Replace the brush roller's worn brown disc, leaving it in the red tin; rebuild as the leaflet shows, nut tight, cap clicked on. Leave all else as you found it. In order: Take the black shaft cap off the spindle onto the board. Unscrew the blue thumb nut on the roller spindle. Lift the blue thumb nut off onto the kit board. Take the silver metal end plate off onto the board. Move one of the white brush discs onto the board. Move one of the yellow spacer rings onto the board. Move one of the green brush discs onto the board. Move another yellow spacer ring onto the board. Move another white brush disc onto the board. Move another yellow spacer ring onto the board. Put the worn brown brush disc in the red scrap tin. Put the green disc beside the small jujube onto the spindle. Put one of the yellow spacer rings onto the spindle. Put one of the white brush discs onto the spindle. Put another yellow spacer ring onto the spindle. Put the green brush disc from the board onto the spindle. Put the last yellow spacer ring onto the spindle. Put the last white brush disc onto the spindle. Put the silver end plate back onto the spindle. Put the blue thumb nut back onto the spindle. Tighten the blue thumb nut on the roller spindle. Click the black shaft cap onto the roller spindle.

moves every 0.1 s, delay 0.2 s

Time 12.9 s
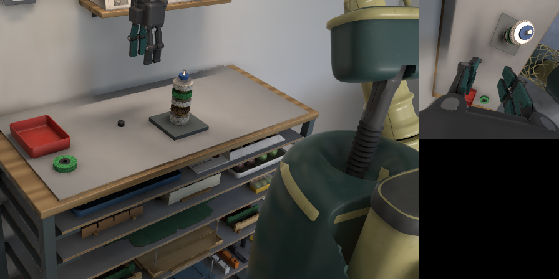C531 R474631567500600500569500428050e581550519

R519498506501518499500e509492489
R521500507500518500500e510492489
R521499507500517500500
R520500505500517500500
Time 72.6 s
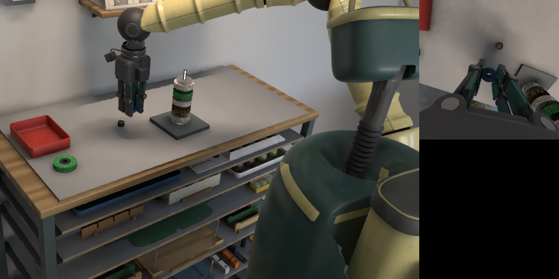C531 R467666553500600500570500571024e580567548

R499519500500516500500
R500518501500515500500
R501514501500509500500
R501510500e498503502
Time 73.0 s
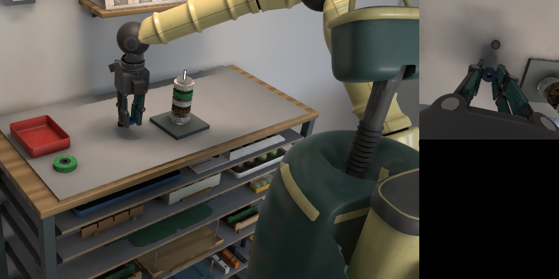C531 R467676554500600500587500549024e575567544

R500509500e498504504
R500509500500500500500e497504502
R500509499e497503501
R500508499e498502501
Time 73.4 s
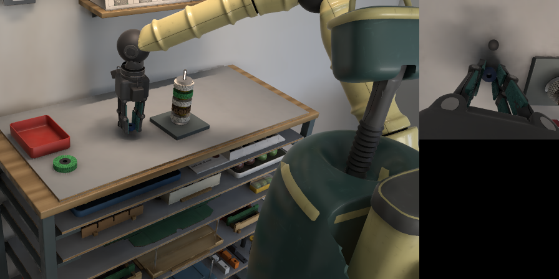C531 R467681554500600500588500547024e574569545

Re499501501
hold
hold
hold
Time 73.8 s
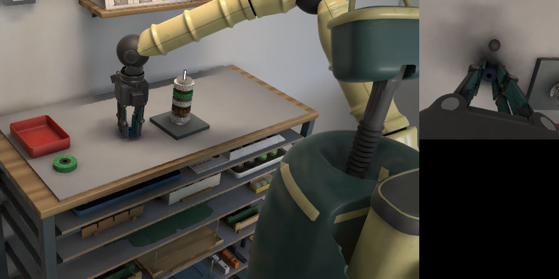C531 R467683554500600500588500547024e573569545

hold
R500500500500500500540
R500500500500500500540
R500500500500500500540
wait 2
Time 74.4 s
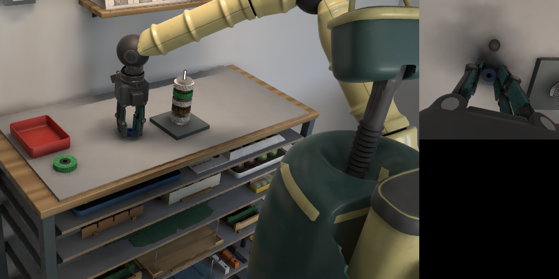C531 R467683554500600500588500547056e573570546

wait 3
R500495500
R500488500
R500479500
R499471499
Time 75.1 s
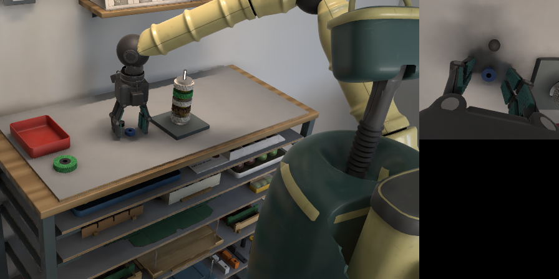C531 R467682554500600500588500547066e573569545

R499462499e511489495
R499455500e513489495
R501452501e513488493
R501453499e512488493
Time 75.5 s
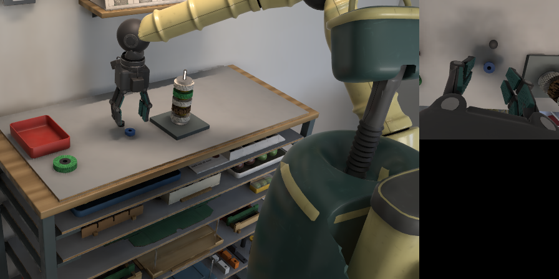C531 R467670554500600500588500547066e577565543

R500455500e510490493
R501458503e509492494
R508463506e513492497
R515469509e519491500
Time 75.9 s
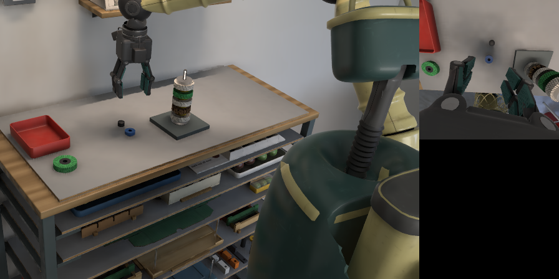C531 R467647554500600500588500547066e583559539

R523478514e523491504
R528485518e528492507
R534492523e532493511
R538497526e535495513
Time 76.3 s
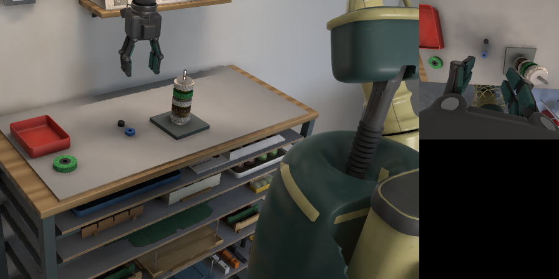C531 R475635559500600500588500547066e594555540

R540499527e537496513
R538500525e535498512
R532502520e528499510
R524507516e520500508
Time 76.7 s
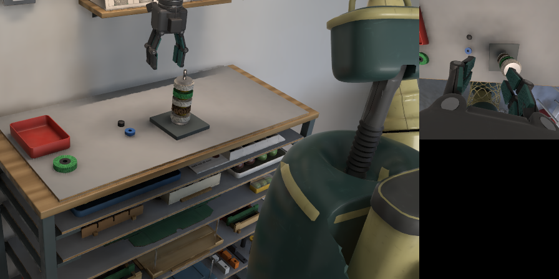C531 R490634568500600500588500547066e606554544

R515513510e511502506
R508517505e504503505
R503516501e500503503
R501512499e498502502
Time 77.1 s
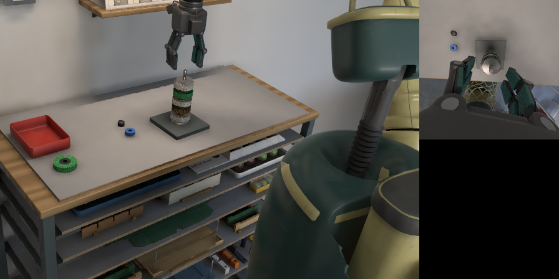C531 R501637575500600500588500547066e615554548

R500507499e498501501
Re499500501
hold
hold
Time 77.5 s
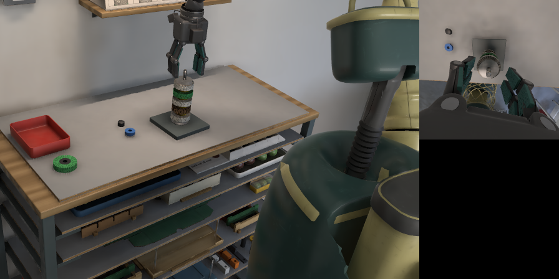C531 R502642575500600500588500547066e615555549

R500503500
R500506500
R499510500
R499512499
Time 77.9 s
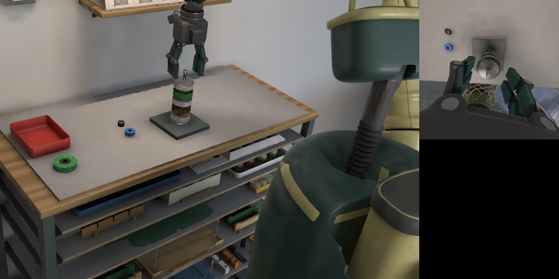C531 R502644575500600500588500547066e615555549

R500510499
R500507500
R500504500
hold
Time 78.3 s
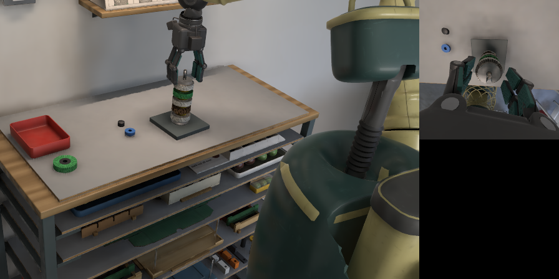C531 R502648575500600500588500547066e614556550

hold
R500499500500500500469
hold
hold
